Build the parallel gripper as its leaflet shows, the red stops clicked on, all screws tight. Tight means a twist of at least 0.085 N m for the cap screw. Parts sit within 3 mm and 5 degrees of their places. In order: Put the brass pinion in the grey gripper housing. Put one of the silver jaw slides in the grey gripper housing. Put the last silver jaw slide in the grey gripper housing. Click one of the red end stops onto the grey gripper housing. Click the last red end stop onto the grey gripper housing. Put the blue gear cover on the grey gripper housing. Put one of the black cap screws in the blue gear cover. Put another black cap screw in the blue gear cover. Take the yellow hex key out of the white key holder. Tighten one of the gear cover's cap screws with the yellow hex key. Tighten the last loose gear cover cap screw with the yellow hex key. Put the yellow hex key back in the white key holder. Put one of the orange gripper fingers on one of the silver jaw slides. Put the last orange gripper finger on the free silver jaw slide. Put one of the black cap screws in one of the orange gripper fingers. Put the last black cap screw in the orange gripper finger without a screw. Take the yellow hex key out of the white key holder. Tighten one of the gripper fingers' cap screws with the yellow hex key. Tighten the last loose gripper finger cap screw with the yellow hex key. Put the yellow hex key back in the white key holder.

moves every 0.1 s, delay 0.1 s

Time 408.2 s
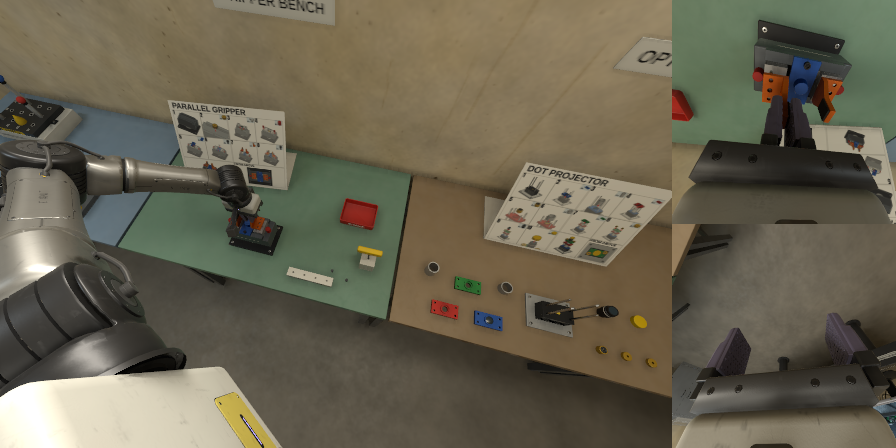C564 R620636193500600500571500430094e601552123 L435694351500600500403500525009e378597320 E545564

L500504500
hold
hold
hold
hold
hold
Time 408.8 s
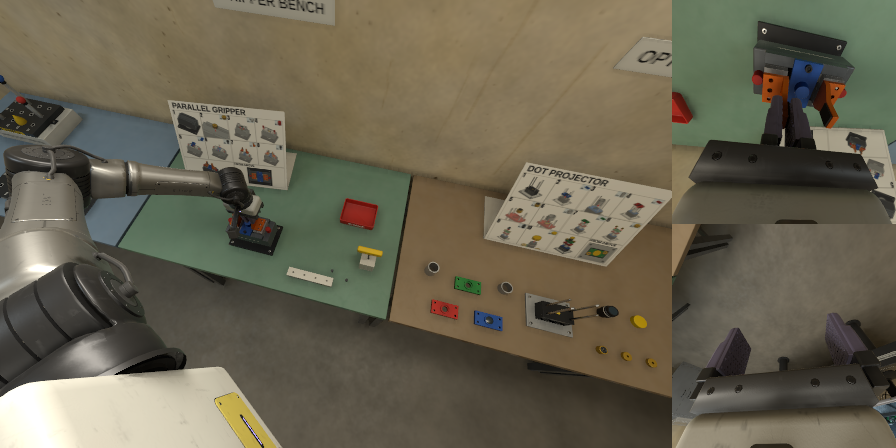C564 R620636193500600500571500430094e601552123 L435696351500600500403500525009e379598320 E545564

hold
L500502501
L501503501
L501503500
L500503500
L500503500
L500503500
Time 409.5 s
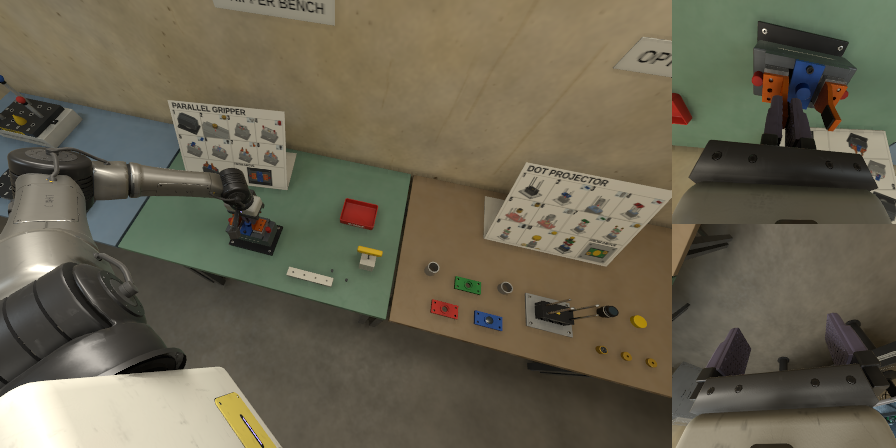C564 R620636193500600500571500430094e601552123 L435697351500600500403500525009e379600319 E545564

L500502500
L500502500
hold
hold
hold
L500500500
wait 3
L500500500500500500514
L500500500500500500509
hold
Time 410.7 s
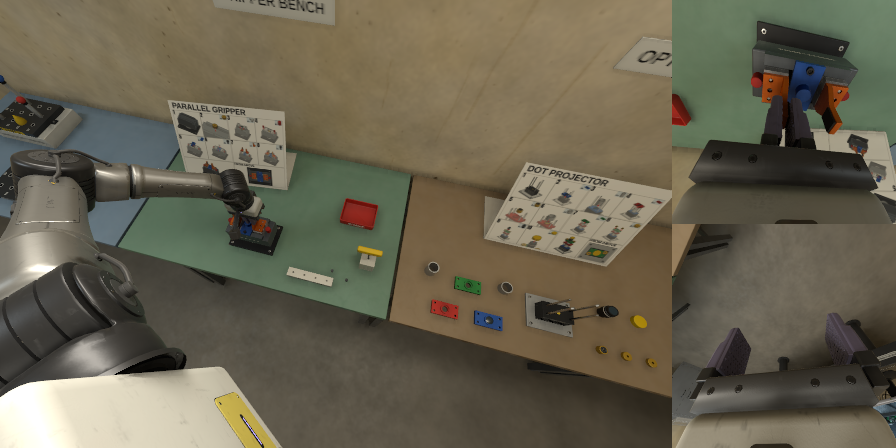C564 R620636193500600500571500430094e601552123 L435698351500600500403500525009e379601319 E545564

hold
hold
hold
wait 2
L500492500
L501483500500500500510
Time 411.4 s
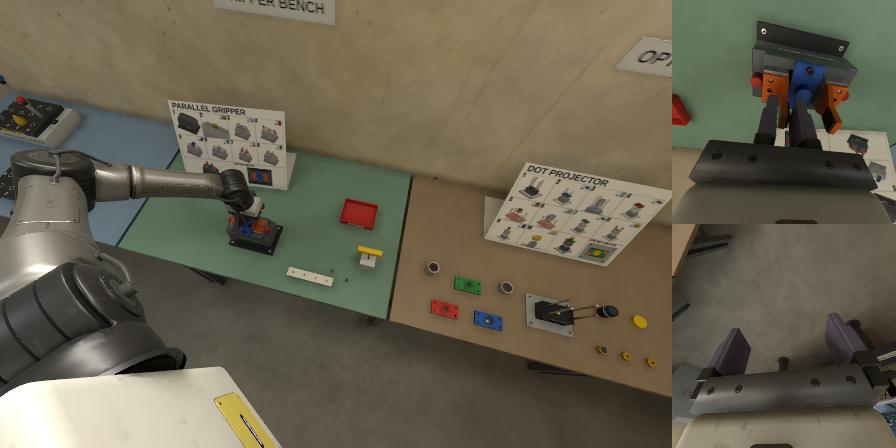C564 R620636193500600500571500430094e601552123 L435698351500600500403500525018e379601319 E545564

L502473500
L504468498500502500500
L512475493500507500500
L523488488500514500500
L536498480500521500500
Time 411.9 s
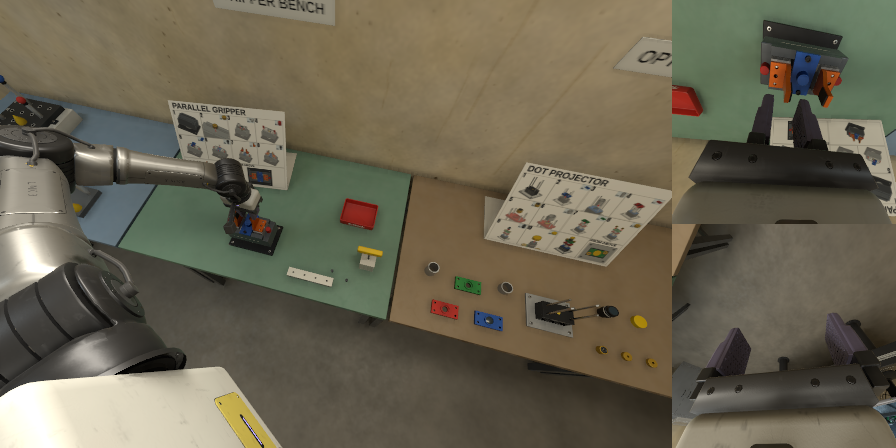C564 R620636193500600500571500430094e601552122 L436686351500600500404500527027e378590322 E545564

L546500475500527500500
L552500472500531500500
L555501471500533500500
L555507471499533500500
L554514471499533500500
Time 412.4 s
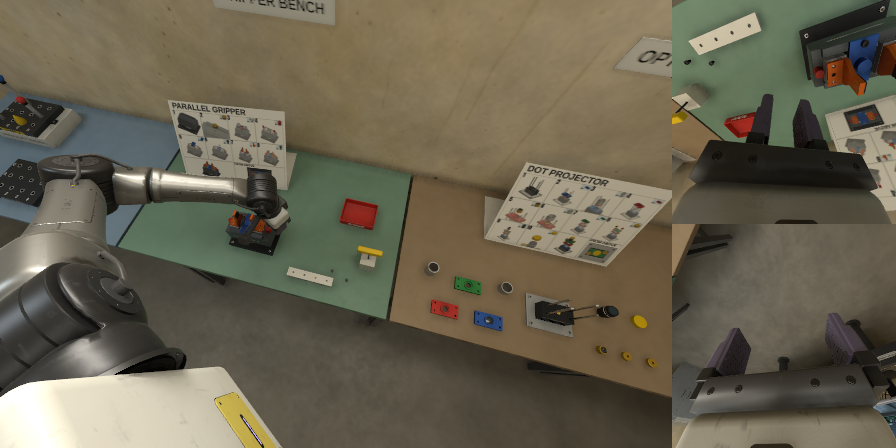C564 R620636193500600500571500430094e601552123 L461685337500600500430500571028e387608321 E545564

L554524471500532500500
L554534471500532500500
L554542471500533500500
L553546471500532500500
L548543473500529500500
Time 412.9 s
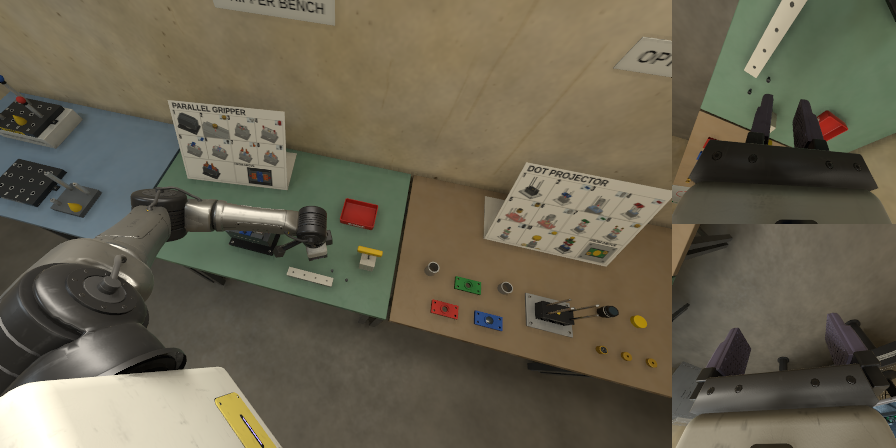C564 R620636193500600500571500430094e601552123 L490699322499600500484500599028e412631318 E545564

L541536477500525499500
L528525485500518499500
L517516491500511499500
L508507496
L502502498500501500500
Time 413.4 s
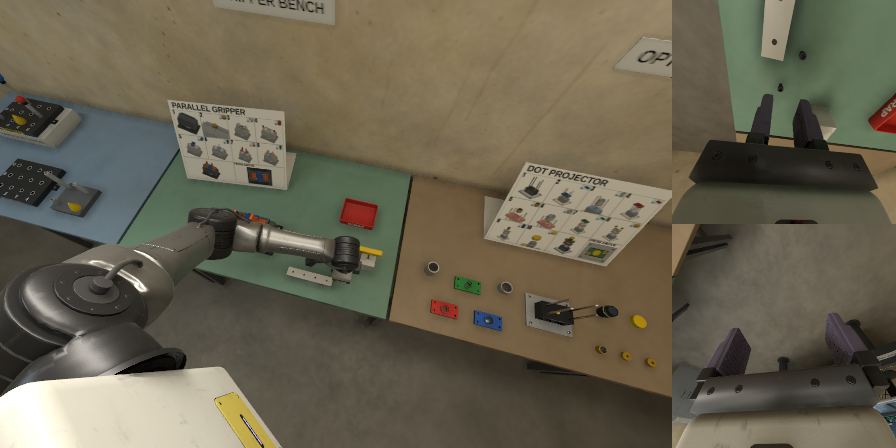C564 R620636192500600500571500430094e601552123 L509715312499600500522500598028e433641313 E545564

hold
hold
hold
L498509500
L496519500
L496526499
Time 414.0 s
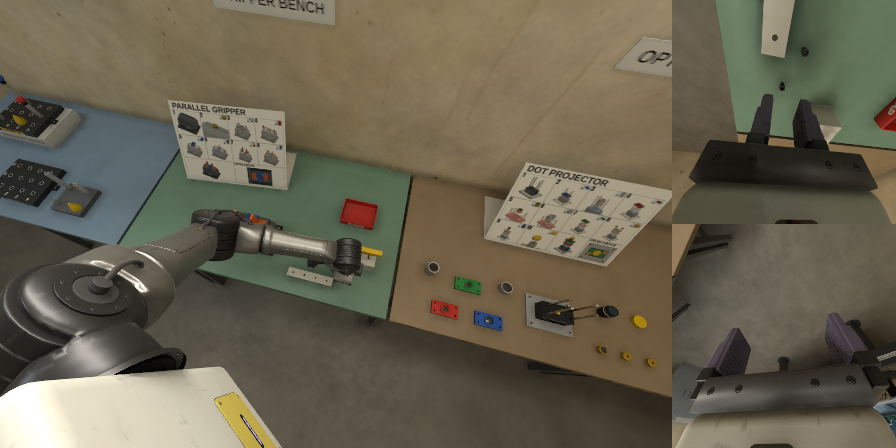C564 R620636193500600500571500430094e601552123 L510718311500600500524500597028e434642313 E545564

L497526499
L498523500
L499519500
L500514500
L500508500
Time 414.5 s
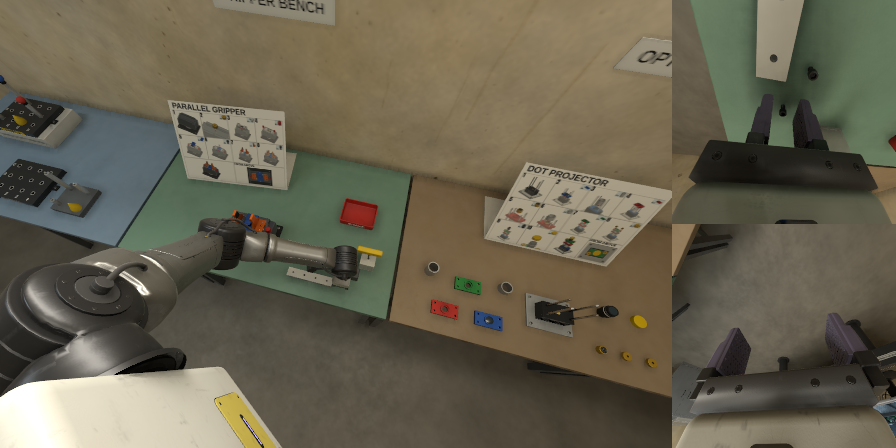C564 R620636193500600500571500430094e601552123 L508730311499600500524500597028e437645309 E545564

L500504500
hold
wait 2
L500500500500500500472
hold
hold
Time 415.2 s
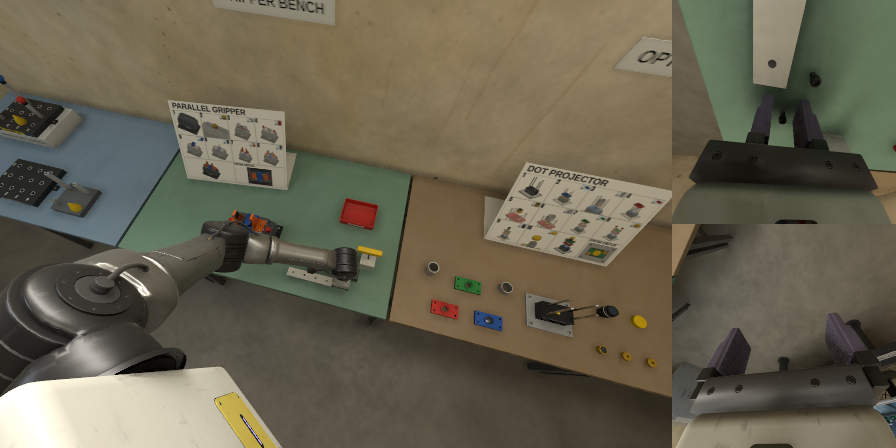C564 R620636193500600500571500430094e601552123 L508733311500600500524500597028e438645308 E545564

hold
hold
hold
hold
hold
L500491500
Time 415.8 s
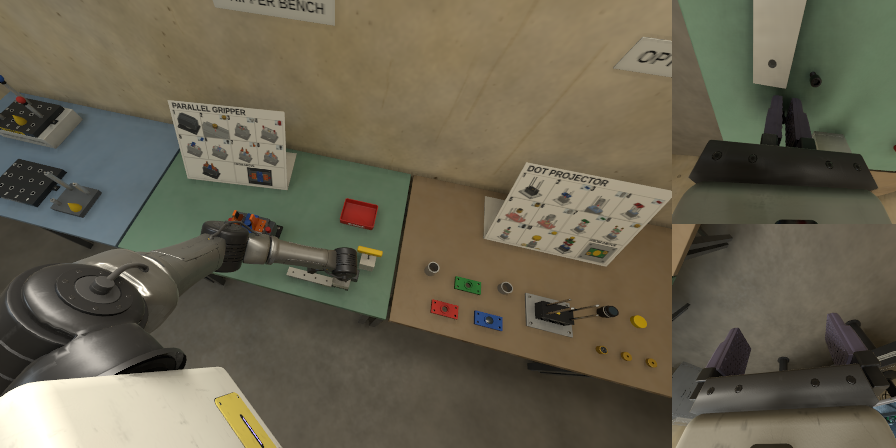C564 R620636193500600500571500430094e601552123 L508733311500600500524500597009e438645308 E545564

L498480501
L490466505
L481456510
L467451516
L455449522
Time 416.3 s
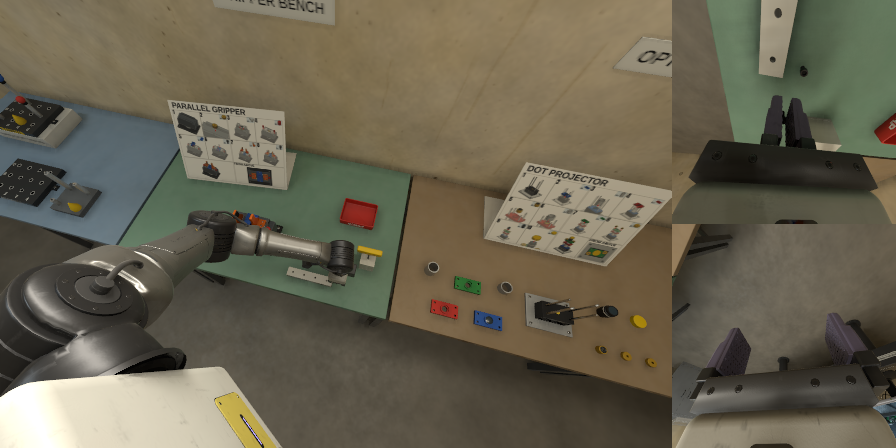C564 R620636193500600500571500430094e601552122 L504720313500600500524500597009e429641313 E545564

L446449525
L444449527
L443454528
L443461528
L443475528
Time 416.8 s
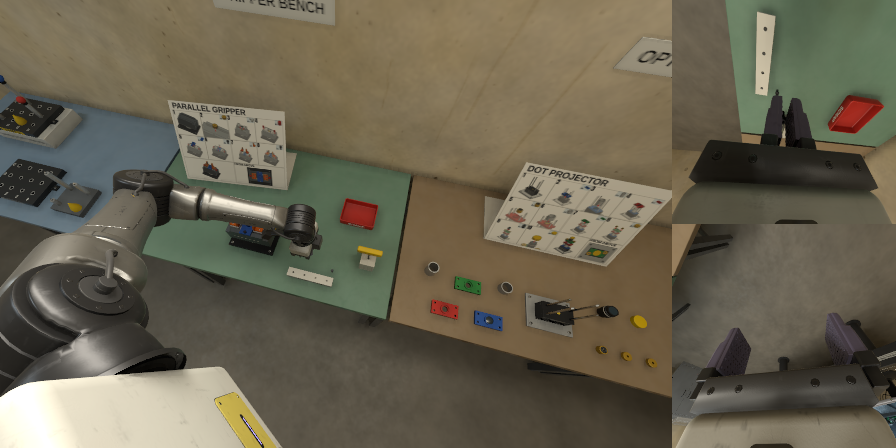C564 R620636193500600500571500430094e601552122 L478693326500600500524500597009e401618325 E545564

L443489528
L443497528
L443499528
L443499528
L442499527
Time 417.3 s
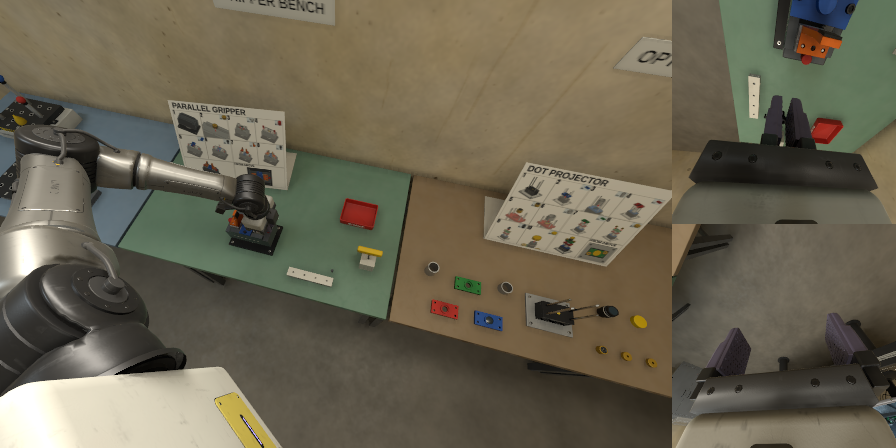C564 R620636193500600500571500430094e601552122 L447686340500600500524500597009e383592326 E545564

L444499526
L447499525
L457500521
L468502516
L482509509
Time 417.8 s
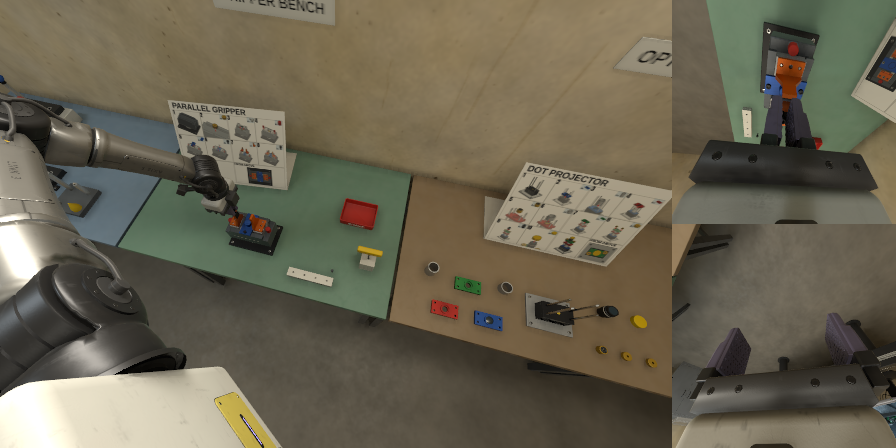C564 R620636193500600500571500430094e601552122 L419686354500600500524500597009e377576325 E545564

L492517504
L498526501
L500531500
L500526500
L500517500
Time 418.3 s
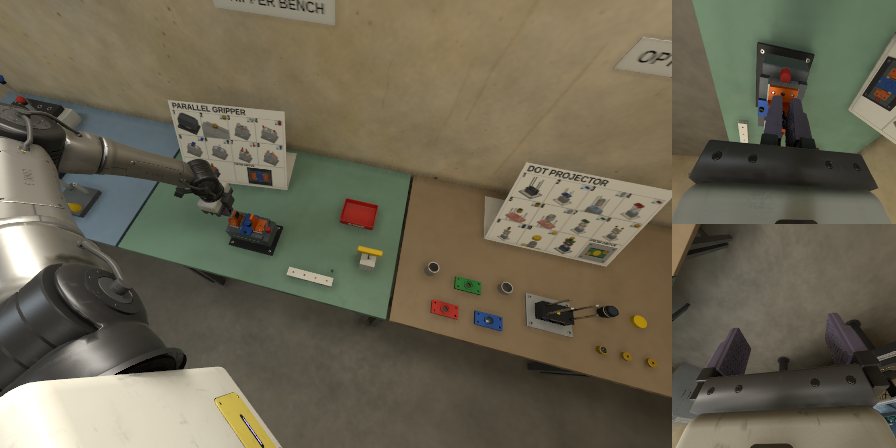C564 R620636193500600500571500430094e601552123 L414696356500600499524501597009e378584324 E545564

L500510501
L500507500
L500506500
L500504500
L500502500
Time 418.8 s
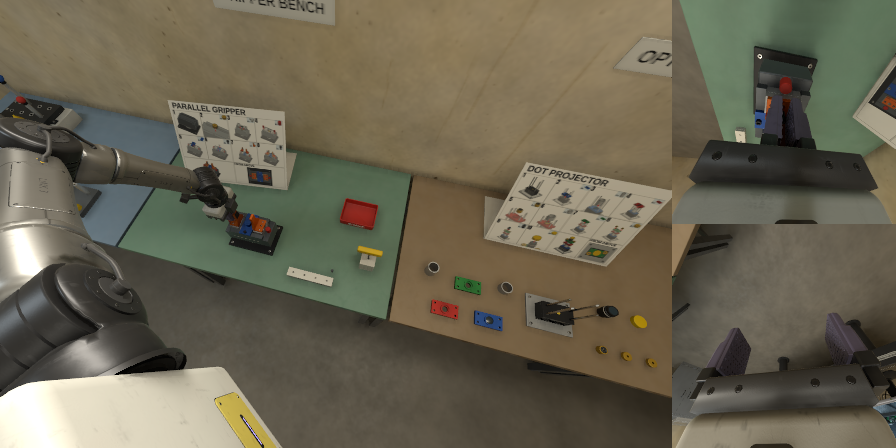C564 R620636193500600500571500430094e601552123 L414702356500600500524500597009e379590324 E545564

hold
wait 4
L500502500
L500503501
L500503500
L500503500
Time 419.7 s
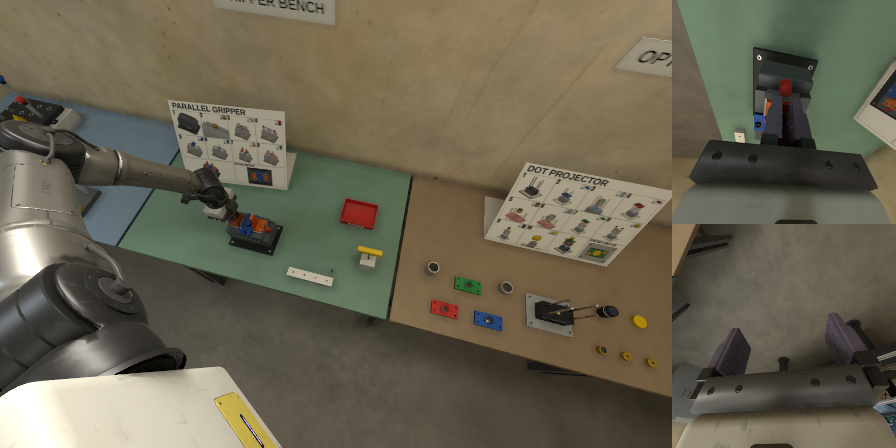C564 R620636193500600500571500430094e601552122 L414704356500600500524500597009e380591324 E545564

L500503500
L500504500
L500504500
L500503500
hold
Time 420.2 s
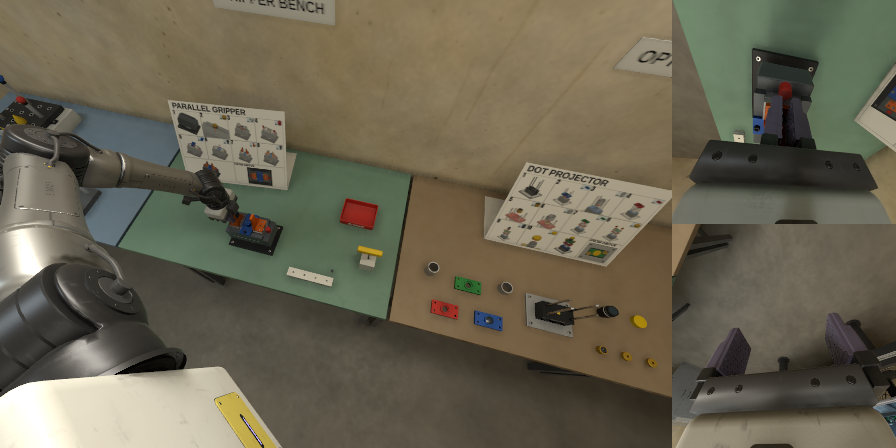C564 R620636193500600500571500430094e601552122 L414705356500600500524500597009e380592323 E545564

L500500500
L500500500501500500500
hold
hold
hold
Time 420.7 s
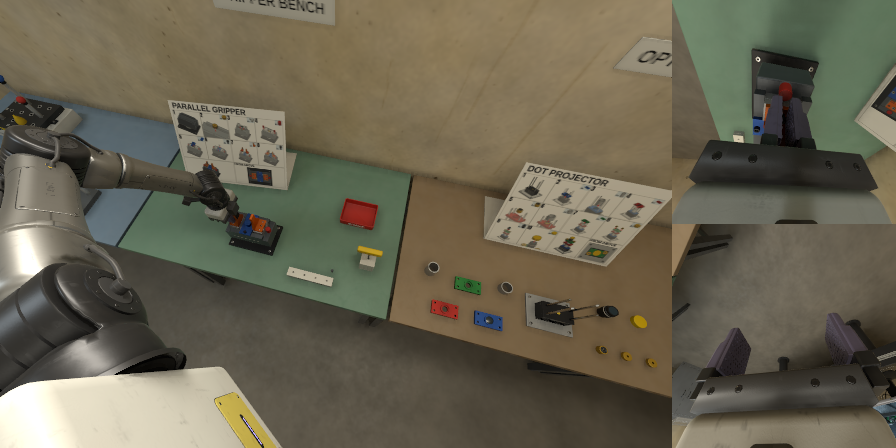C564 R620636193500600500571500430094e601552123 L414706356500600500524500597009e380593323 E545564

L500500500500500500514
L500500500500500500507
hold
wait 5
L500492500
L500483500500500500512
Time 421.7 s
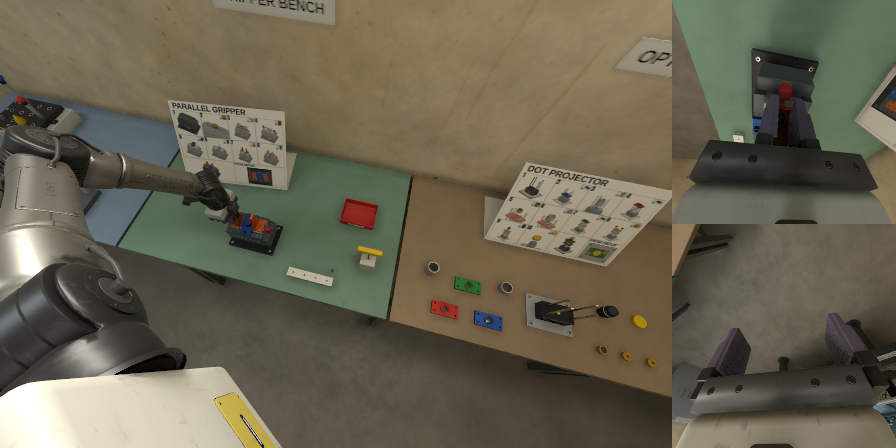C564 R620636193500600500571500430094e601552123 L414706356500600500524500597016e380593323 E545564

L500469500500501500500
L503459499500502500500
L511458496500506500500
L522465491500511500500
L535479484499518500500
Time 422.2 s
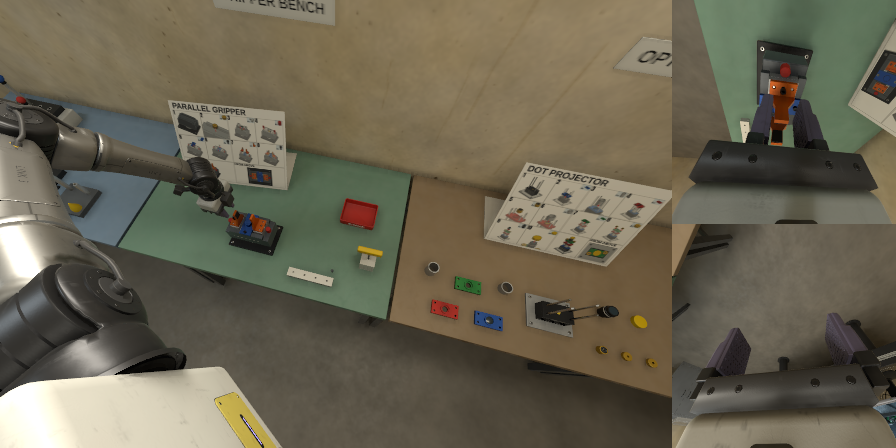C564 R620636193500600500571500430094e601552122 L416689356499600501528499596028e377578325 E545564

L546492480499523500500
L553499478499526500500
L555500478500528500500
L556502478500529500500
L556506477500529500500
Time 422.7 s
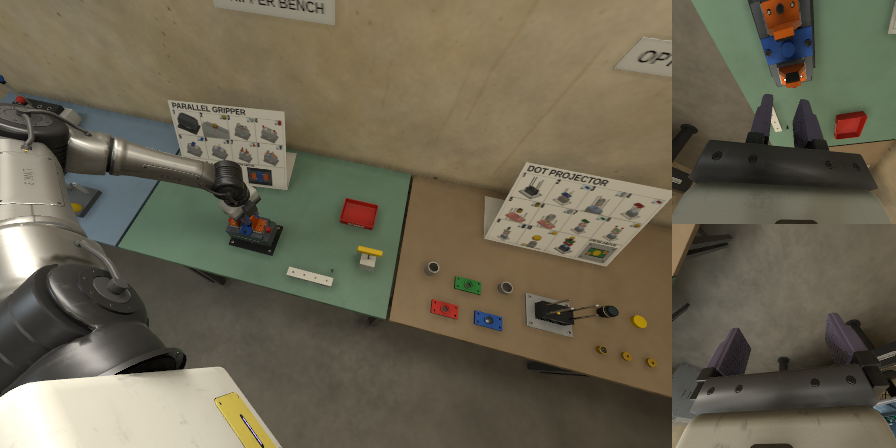C564 R620636193500600500571500430094e601552123 L440683345499600500565500576028e380585326 E545564

L556514476500529500500e529546504
L555522477500529500500
L556530478500528500500
L556537477499528500500
L556540477500529500500
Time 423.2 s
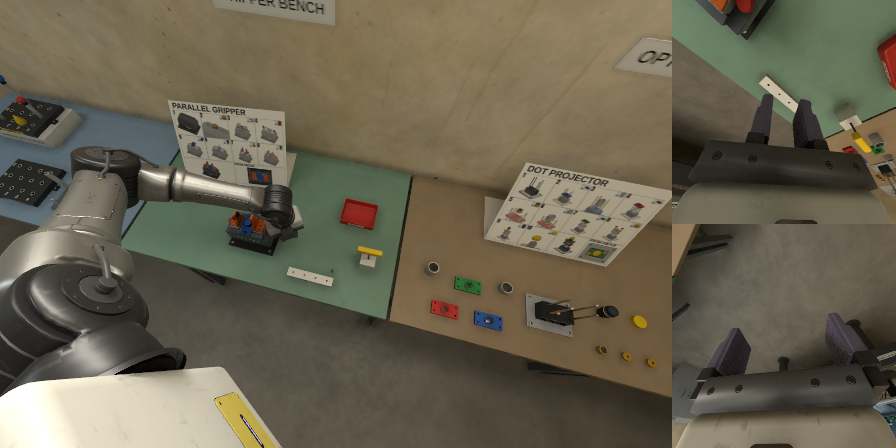C564 R620636193500600500571500430094e601552123 L469693334499600501595501532028e396610327 E545564

L554540478500528499500
L549537480500525499500
L541531483500521500500
L529522488500515500500
L518513493500509500500
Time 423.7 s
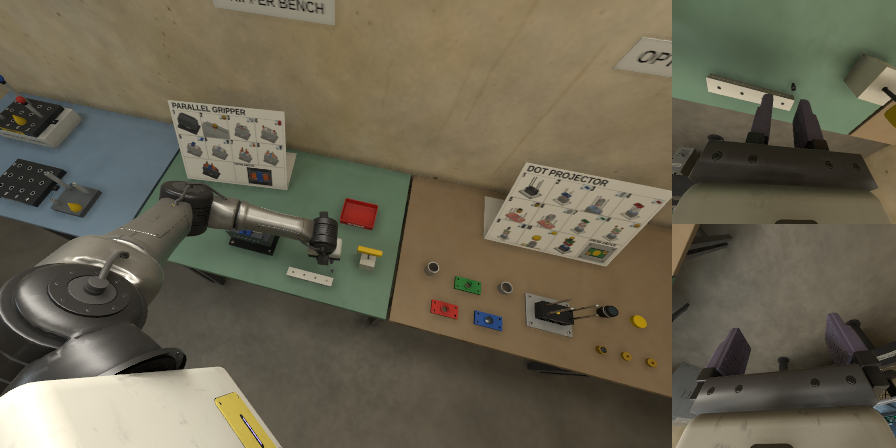C564 R620636193500600500571500430094e601552123 L496713323500600500599500484028e423631323 E545564

L507506498501504500500
hold
hold
hold
hold
L498510500
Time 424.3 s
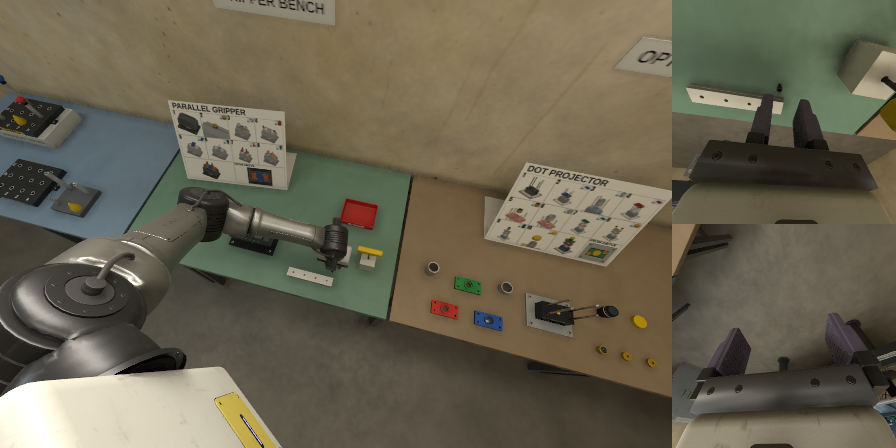C564 R620636193500600500571500430094e601552123 L501716321500600501597501476028e428633322 E545564

L497520501
L496526500
L498526501
L498524501
L500520500
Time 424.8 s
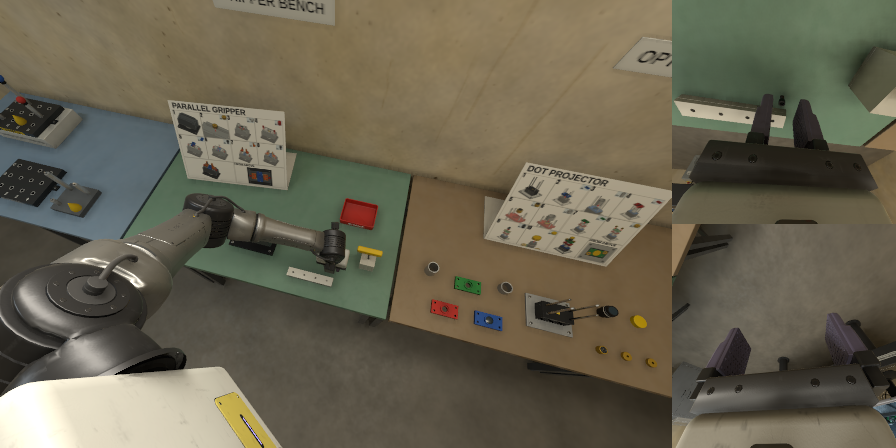C564 R620636193500600500571500430094e601552123 L500726321499600501597501476028e431636319 E545564

L500513500
L500508500
hold
hold
hold
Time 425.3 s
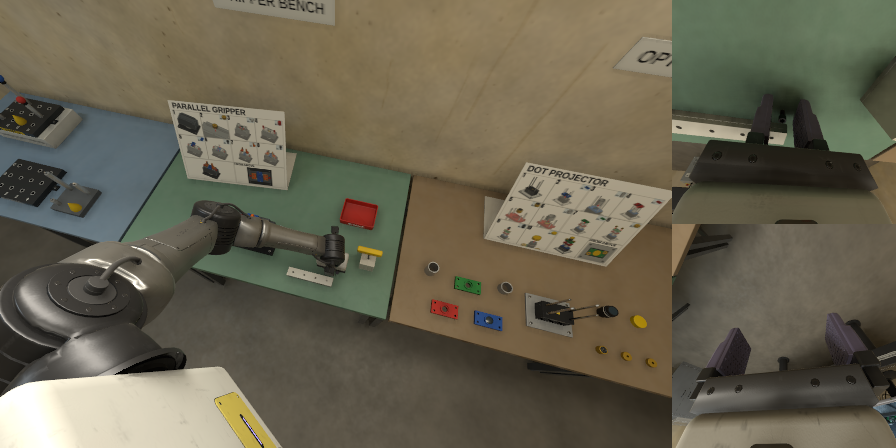C564 R620636193500600500571500430094e601552123 L500733321499600501597501476028e434639316 E545564

L500500500500500500472
hold
hold
hold
hold
hold
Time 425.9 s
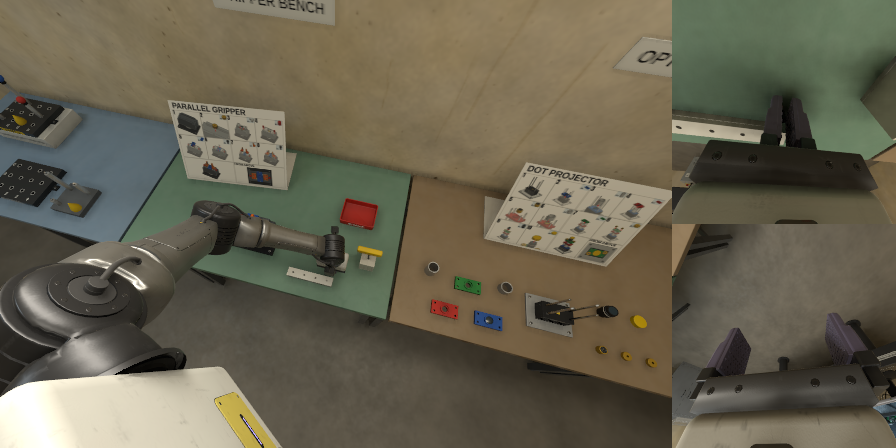C564 R620636193500600500571500430094e601552123 L500733321500600501597501476009e434639316 E545564

hold
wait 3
L500492500
L499482500500499500500
L497469502500494500500
L494459503499487500500
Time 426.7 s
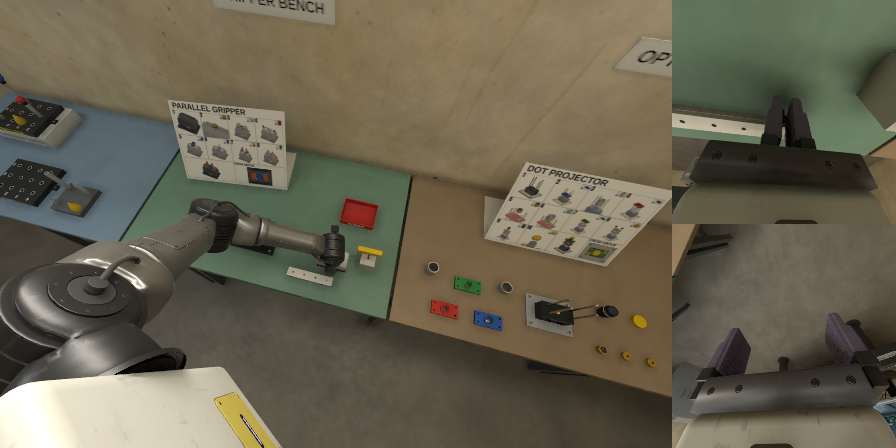C564 R620636193500600500571500430094e601552123 L500729321500600501597501476009e432637318 E545564

L490453505499476500500
L486453507500467500500e470486506
L483457508500460500500e469488503
L481463509500456500500e471489501
L481475510500455500500
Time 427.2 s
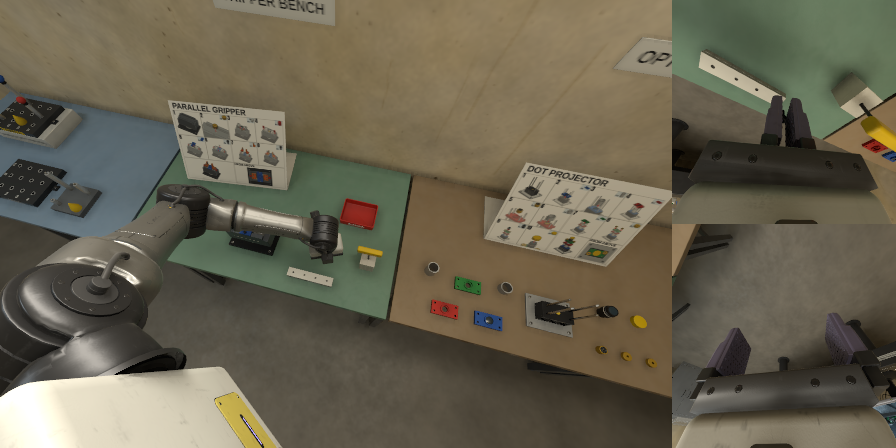C564 R620636193500600500571500430094e601552122 L494706324500600501597500523009e418630322 E545564

L481488510500455500500
L481497509499454500500
L480499509499454500500
L481500509500455500500
L481501509500455500500
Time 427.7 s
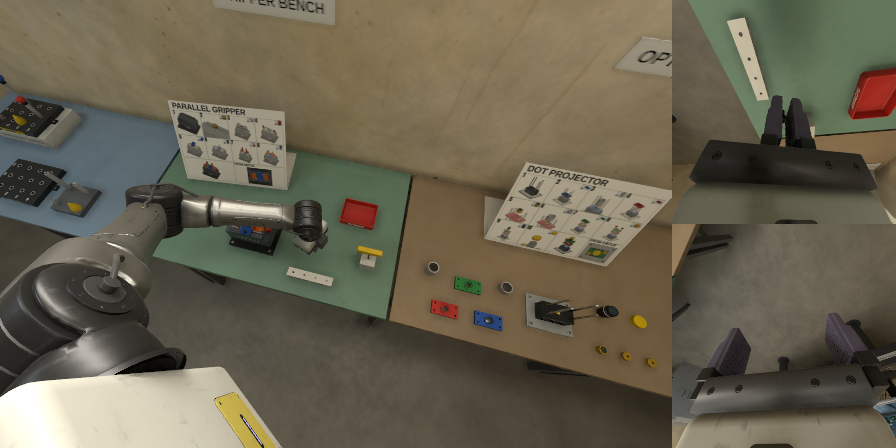C564 R620636193500600500571500430094e601552122 L484699329500600500548500588009e406627320 E545564

L481501509500455501500
L481500510500455501500
L481500509501455500500e486503487
L481500509501455500500e486504486
L481501508500455500500
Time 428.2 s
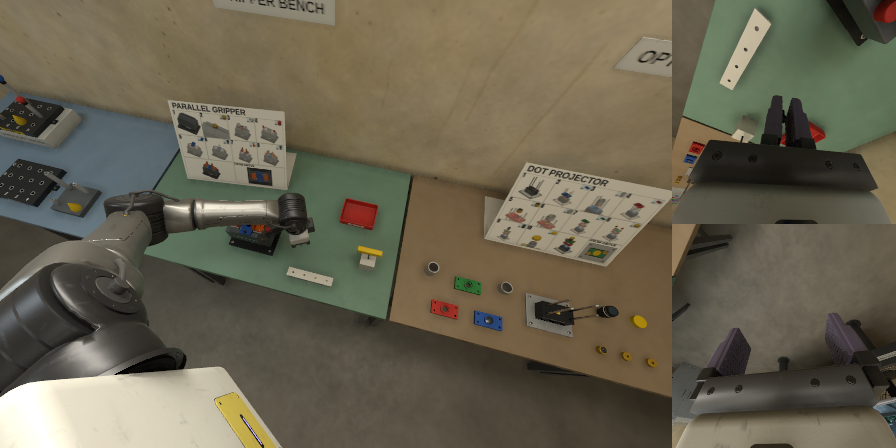C564 R620636193500600500571500430094e601552122 L474699334500600500467500594009e398628314 E545564

L481501510500455500500
L481501510500455500500
L482501509500455500500
L482501509500456500500
L481502509500456500500
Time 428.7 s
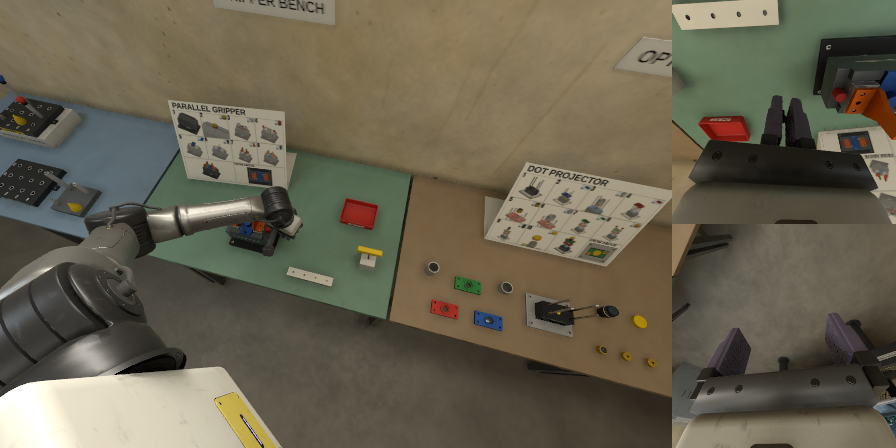C564 R620636193500600500571500430094e601552122 L463699339500600500408501539009e392629307 E545564

L480502509500455501500e494510481
L480502509500455501500
L482502508500455500500
L482501509501455500500
L481501509501455500500
